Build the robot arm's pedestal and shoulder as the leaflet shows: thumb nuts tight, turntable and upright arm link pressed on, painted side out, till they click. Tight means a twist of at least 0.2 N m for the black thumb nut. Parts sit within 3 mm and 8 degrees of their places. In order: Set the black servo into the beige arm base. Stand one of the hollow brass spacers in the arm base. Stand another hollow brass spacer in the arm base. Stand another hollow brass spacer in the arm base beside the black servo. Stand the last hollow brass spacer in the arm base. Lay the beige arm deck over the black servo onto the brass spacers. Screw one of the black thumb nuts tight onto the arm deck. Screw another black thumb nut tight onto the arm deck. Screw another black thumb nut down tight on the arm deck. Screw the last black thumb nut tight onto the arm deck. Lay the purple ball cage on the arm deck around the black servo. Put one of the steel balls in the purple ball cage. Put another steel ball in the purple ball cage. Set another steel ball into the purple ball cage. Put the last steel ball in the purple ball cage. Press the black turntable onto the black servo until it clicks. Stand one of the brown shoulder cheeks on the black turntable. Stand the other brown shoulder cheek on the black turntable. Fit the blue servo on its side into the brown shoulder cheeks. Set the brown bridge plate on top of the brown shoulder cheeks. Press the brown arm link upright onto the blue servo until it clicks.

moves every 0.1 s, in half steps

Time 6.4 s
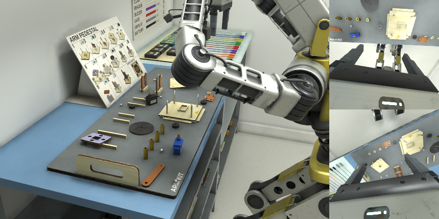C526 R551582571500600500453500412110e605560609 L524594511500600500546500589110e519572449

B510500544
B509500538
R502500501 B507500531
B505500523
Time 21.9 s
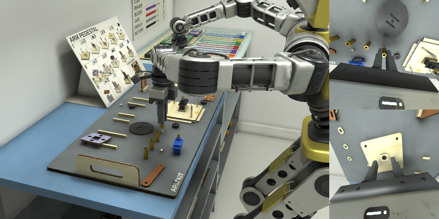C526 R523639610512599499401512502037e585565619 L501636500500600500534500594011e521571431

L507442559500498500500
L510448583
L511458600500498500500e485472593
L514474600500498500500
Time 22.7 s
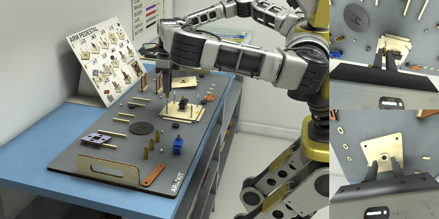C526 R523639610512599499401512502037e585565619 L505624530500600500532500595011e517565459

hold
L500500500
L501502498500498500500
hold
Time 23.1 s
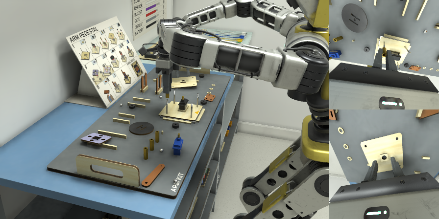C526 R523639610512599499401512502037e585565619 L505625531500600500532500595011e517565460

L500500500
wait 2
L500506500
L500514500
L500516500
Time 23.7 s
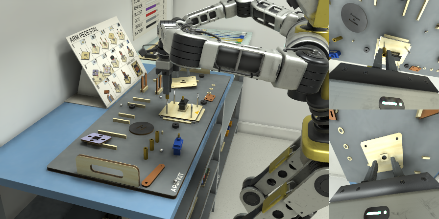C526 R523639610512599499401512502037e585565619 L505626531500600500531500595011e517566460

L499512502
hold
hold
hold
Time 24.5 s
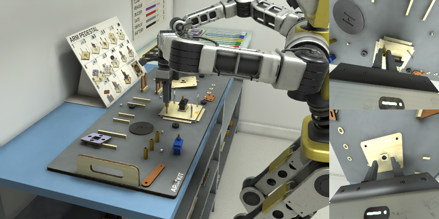C526 R523639610512599499401512502037e585565619 L505635531500600500531500595011e516570460

L500546500
L500530500
L500514500
L500504500500500500515
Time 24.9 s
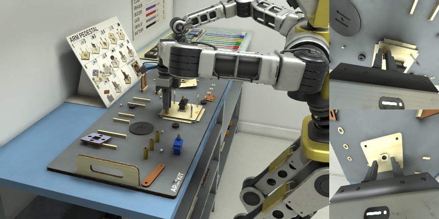C526 R523639610512599499401512502037e585565619 L505641531500600500531500595011e516573461

L500500500500500500512
hold
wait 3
L500498500
L500486500
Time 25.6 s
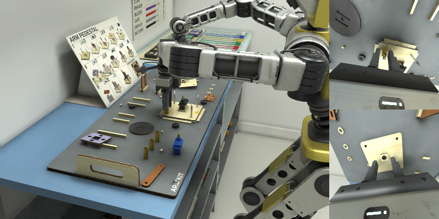C526 R523639610512599499401512502037e585565619 L505641531500600500531500595023e516573461

L500470500
L500454500
L500448497
L496456483
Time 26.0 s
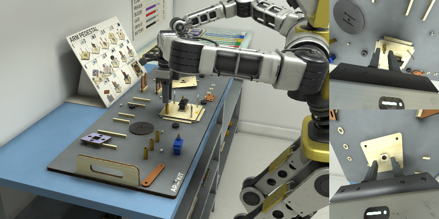C526 R523639610512599499401512502037e585565619 L505632530500600500531500595023e516569460

L493472459
L485486426e505486430
L481498396500500500504
L479508381
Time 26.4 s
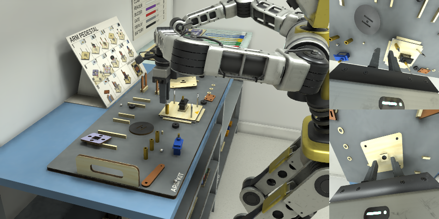C526 R523639610512599499401512502037e585565619 L502628516500600500531500595027e517567446

L478516378
L479526387
L483532403
L488530434
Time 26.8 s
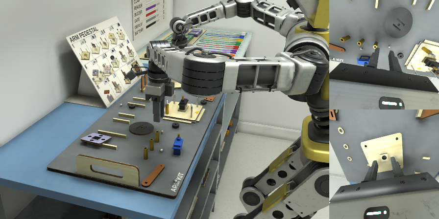C526 R523639610512599499401512502037e585565619 L498633492500600500531500595027e523571425

L493524462500500500503
L497514485
L498506496498500499495
hold
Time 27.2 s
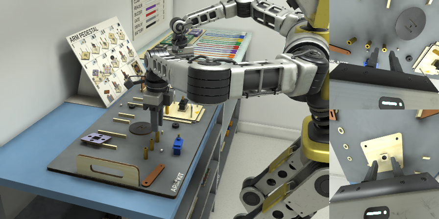C526 R523639610512599499401512502037e585565619 L497637487500600500532500595025e525572421

hold
hold
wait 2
L502512501500502503500
L503526500500504503500e500502500
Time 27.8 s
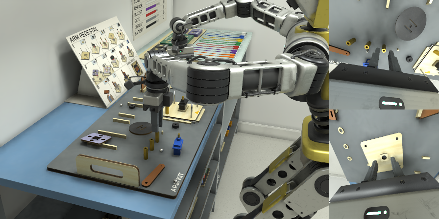C526 R523639610512599499401512502037e585565619 L497638487500600500532500595025e525573422

L501534498500504500500
L500530500
L500520500
L500508500500500500475
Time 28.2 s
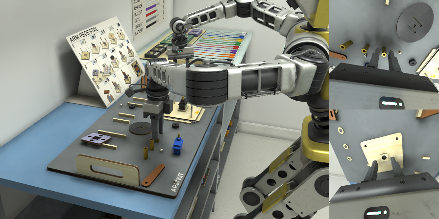C526 R523639610512599499401512502037e585565619 L497644487500600500534500594025e524574422

hold
hold
hold
L500498500
L500486500
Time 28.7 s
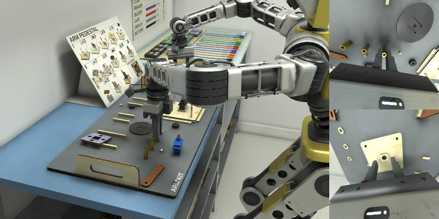C526 R523639610512599499401512502037e585565619 L497643487500600500534500594011e524574422

L500474500
L503462503
L508456509
L522446527500498500500
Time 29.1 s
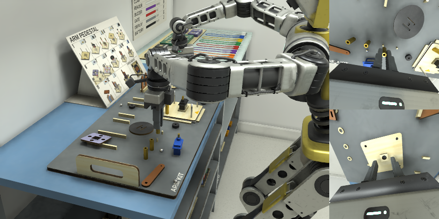C526 R523639610512599499401512502037e585565619 L498635489500600500533500594011e525571422

L539444550
L556448570
L568458583e479468564
L573468593500498500500e479468577
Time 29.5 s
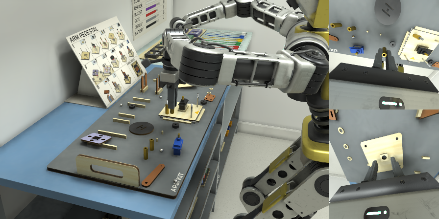C526 R523639610512599499401512502037e585565619 L511625504499600500533501594011e521566431

L573480593e481476584
L567492584e485486582
L559500572e490492573
L542508549e494500553
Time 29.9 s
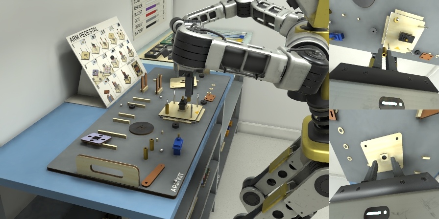C526 R523639610512599499401512502037e585565619 L525623521499600499532501595011e518562448

L523512528501498498500e496504529
L508508512e498504511
L502504504e500498503
Le500500500
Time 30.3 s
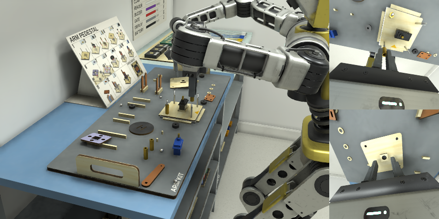C526 R523639610512599499401512502037e585565619 L526625524500600500531500595011e518562452

hold
hold
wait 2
L500508500
L500514500498500499500
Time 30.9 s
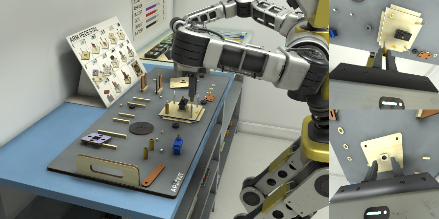C526 R523639610512599499401512502037e585565619 L526625524500600500531500595011e518563452

L500516500
L500512500
hold
hold
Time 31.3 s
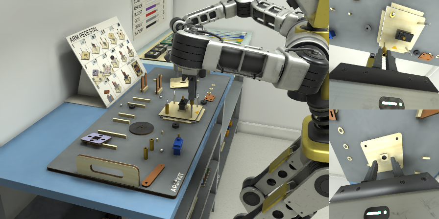C526 R523639610512599499401512502037e585565619 L526628523501600499531500595011e517564453

hold
L500514500
L500532500
L500548500
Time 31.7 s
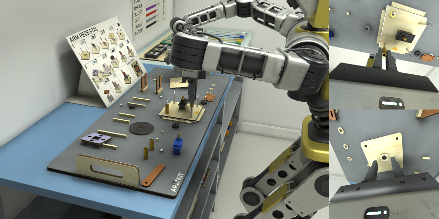C526 R523639610512599499401512502037e585565619 L526631523501600499531501595011e517566453

L500554500
L500546500
L500530500
L500514500
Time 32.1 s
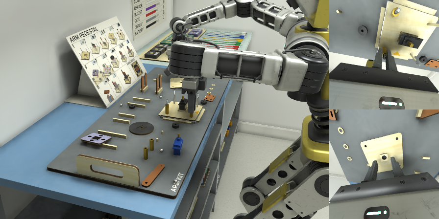C526 R523639610512599499401512502037e585565619 L526640523501600499531501595011e516570454

L500504500500500500515
L500502500500500500512
hold
hold
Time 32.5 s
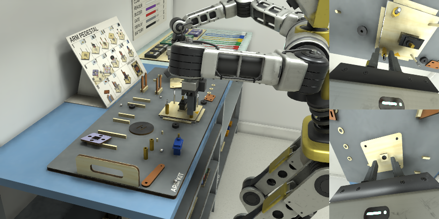C526 R523639610512599499401512502037e585565619 L526641523500600499531501595026e516571454

hold
hold
L500496500500500500507
L500484500
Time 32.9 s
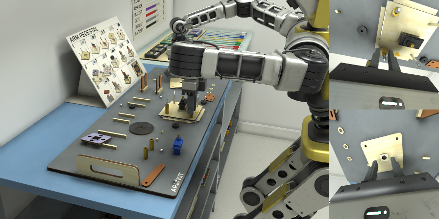C526 R523639610512599499401512502037e585565619 L526640523500600499531501595023e516571454

L500470500
L500456500
L497448497
L489456485e506474481
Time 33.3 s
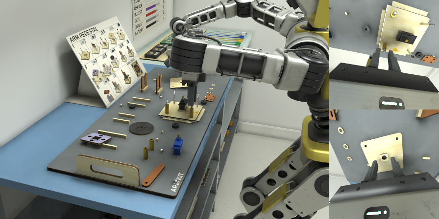C526 R523639610512599499401512502037e585565619 L526631523500600500531500595023e517567453

L476472466e506484463
L457486439e509494434
L443494416500500500504
L433500400
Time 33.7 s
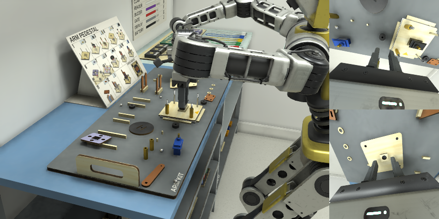C526 R523639610512599499401512502037e585565619 L516628509500600500531500595027e519565440

L427506395
L426514393500500500500
L427520395e533518425
L433526403e531512440
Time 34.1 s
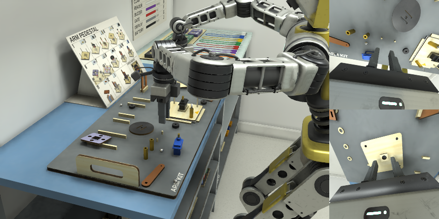C526 R523639610512599499401512502037e585565619 L501631486501600500531500595027e525569421

L442528418499500502503
L459526443
L478522468500500500496
L491512487
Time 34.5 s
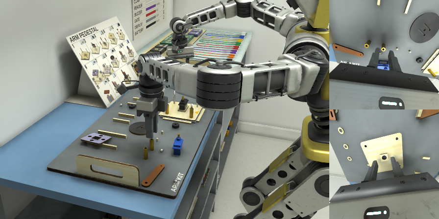C526 R523639610512599499401512502037e585565619 L493636475501600500532500595025e529572414

hold
L500500500
hold
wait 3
L500514500
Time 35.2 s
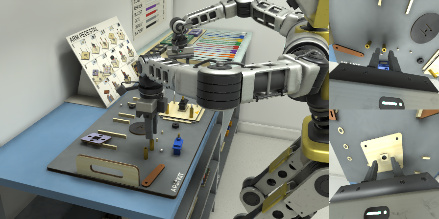C526 R523639610512599499401512502037e585565619 L493637475500600500531500595025e529572414

L500528500
L500534500
L500530500
L500518500
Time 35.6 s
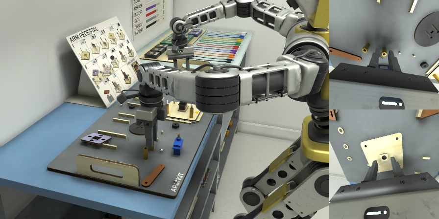C526 R523639610512599499401512502037e585565619 L493643475500600500531500595025e529574414

L500506500502500501475
hold
hold
hold
L500498500
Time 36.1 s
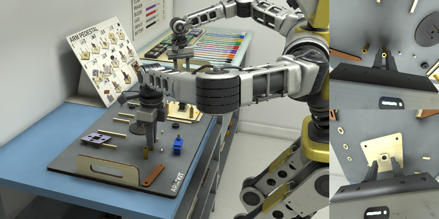C526 R523639610512599499401512502037e585565619 L493644475500600500531500595011e529575414

L500486500
L502472501
L503462505
L504458514
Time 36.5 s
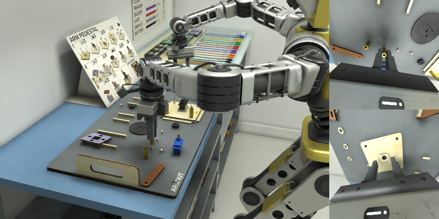C526 R523639610512599499401512502037e585565619 L493639476500600501531499595011e529573414

L510456540
L518454571
L524458598e463472574
L527464613e462468586
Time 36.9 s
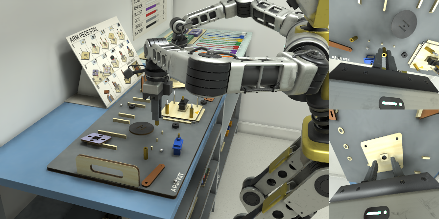C526 R523639610512599499401512502037e585565619 L497628492500600500532500595011e524569423

L530470621
L530476624500500500500
L530482624
L530486624
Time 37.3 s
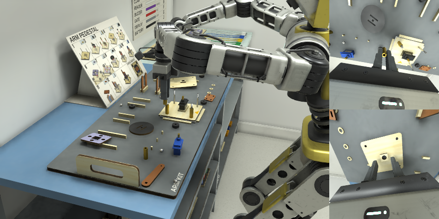C526 R523639610512599499401512502037e585565619 L504623519500600499531500595011e518564445

L532492625
L532496622e504494617
L528502611
L524504598
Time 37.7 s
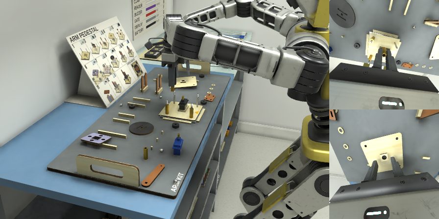C526 R523639610512599499401512502037e585564619 L510623541500600499531500595011e518564470

L516510570
L509510542
L503508518
hold
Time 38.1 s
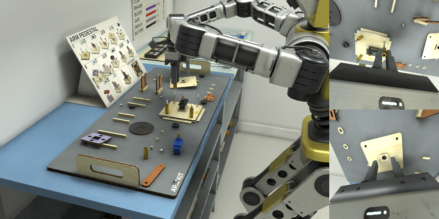C526 R523639610512599499401512502037e585565619 L512625552500600500531500595011e521565480

hold
hold
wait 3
L499506502
L499512502498500499500
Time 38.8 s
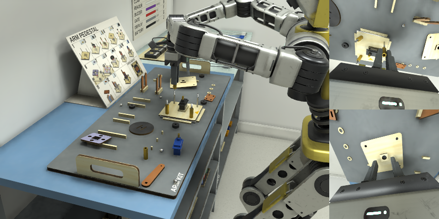C526 R523639610512599499401512502037e585565619 L512626552500600500532500595011e521566480

L499516502
L500512500
hold
L500502500
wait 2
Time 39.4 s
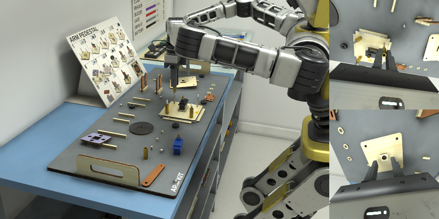C526 R523639610512599499401512502037e585565619 L512628552501600499532500595011e521567481

L500516500
L500532500
L500548500
L500552500
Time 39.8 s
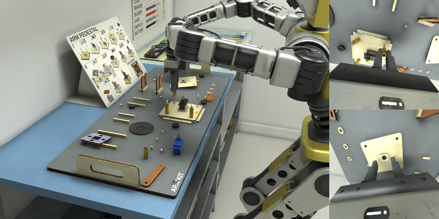C526 R523639610512599499401512502037e585565619 L512634552501600499532500595011e520570481

L500546500
L500530500
L500514500
L500504500500500500514
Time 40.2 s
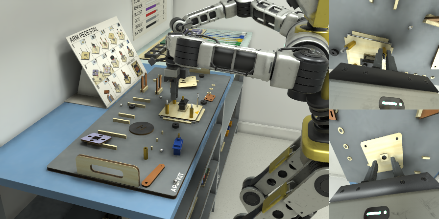C526 R523639610512599499401512502037e585565619 L512641552501600499532500595011e520574482

L500502500501500498512
hold
L500500500500500500500
L500498500
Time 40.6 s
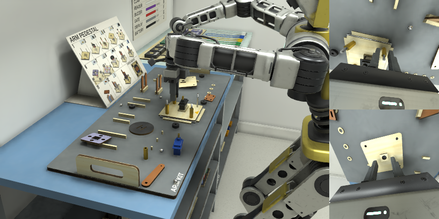C526 R523639610512599499401512502037e585565619 L512641552501600500532500595023e520574482

hold
L498498499
L500484500
L500468500
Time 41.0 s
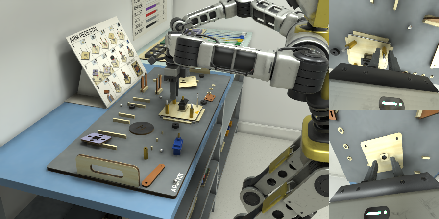C526 R523639610512599499401512502037e585565619 L512639552501600500532500595023e520573482

L500454500
L498448496
L494458479
L488474455
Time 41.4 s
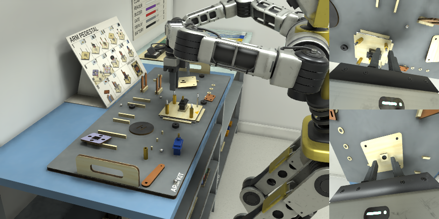C526 R523639610512599499401512502037e585565619 L511629549501600500532500595023e520568479

L480488422
L472492394e484484396
L468496378
L467500371500500500500
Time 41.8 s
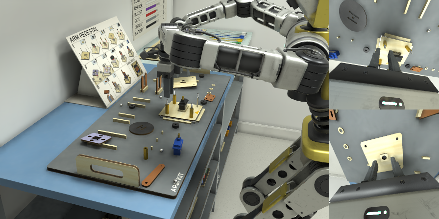C526 R523639610512599499401512502037e585565619 L505628526501600500532500595023e517566459

L466504368
L466508368500500500504
L465510369
L468512369e536506394
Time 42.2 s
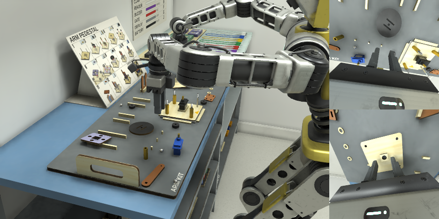C526 R523639610512599499401512502037e585565619 L498629498500600501531499595027e520568433

L468514369
L468516372499500502500
L469522380
L471524396497500500503
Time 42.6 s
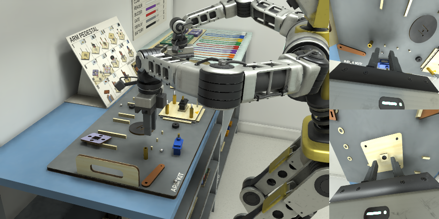C526 R523639610512599499401512502037e585565619 L492633475500600501532499595027e530571413

L480522425
L488518455500500500496
L494512482
hold
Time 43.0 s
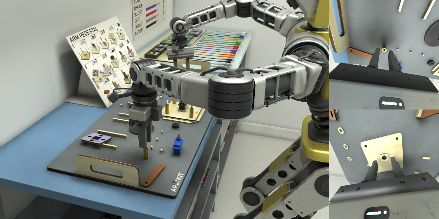C526 R523639610512599499401512502037e585565619 L489637463500600501532499595025e534573408

L500500500
hold
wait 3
L500512500500498500500
L500526500
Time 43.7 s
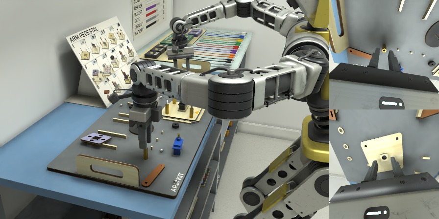C526 R523639610512599499401512502037e585565619 L489638463500600500531500595025e534574408

L500534500
L500532500
L500520500
L500508500500498500475
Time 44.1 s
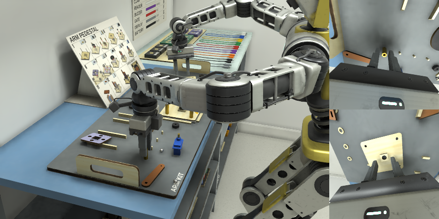C526 R523639610512599499401512502037e585565619 L489644463500600500531500595025e534576408

L500500500
hold
hold
L500496500
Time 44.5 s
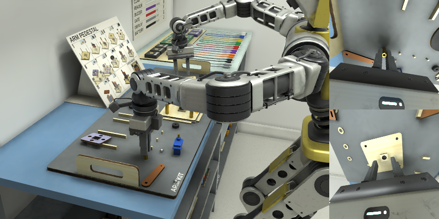C526 R523639610512599499401512502037e585565619 L489644463500600500530500595011e534576408

L500486500
L502472501
L503464505e502480501
L507460514e498478506
